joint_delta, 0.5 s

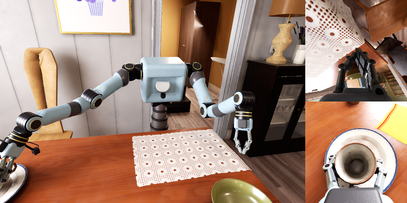R joints 72 41 30 13 -49 6, 697 -763 52, 58 -48 -66, -63 -78 1, 76. L joints 60 0 80 8 -104 -42, 707 211 67, 43 -13 -89, 66 72 21, 0. Torso joints 247. Camera 1190 -276 527, -91 16 -38, 17 99 2

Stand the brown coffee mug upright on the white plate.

R554493384489570466468 L501498497498501500500
